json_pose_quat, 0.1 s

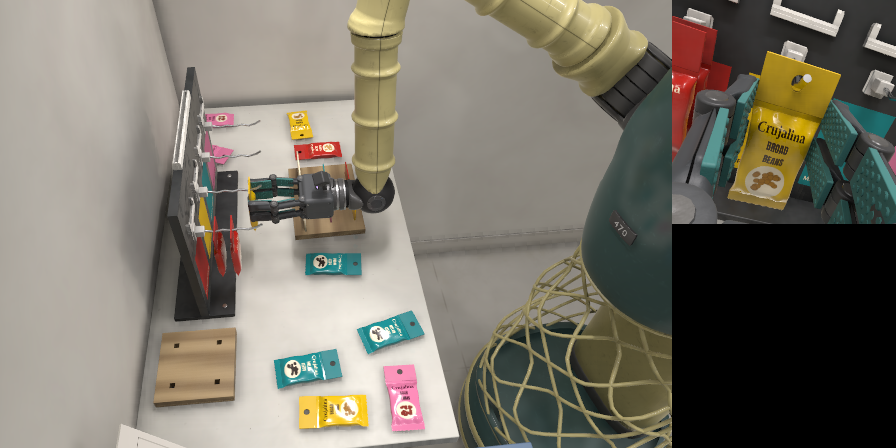R 770 -321 168, 98 -18 0, -18 -98 1, 46. Base. Camera 836 439 951, -19 -63 -75, -96 28 0
{"arm": {"position": [0.770, -0.321, 0.168], "rotation": [0.069, 0.704, -0.060, 0.705], "gripper": 0.046}, "base": [0.000, 0.000, 0.000]}

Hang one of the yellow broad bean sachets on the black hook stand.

{"arm": {"position": [0.786, -0.324, 0.169], "rotation": [0.069, 0.705, -0.060, 0.704], "gripper": 0.044}}
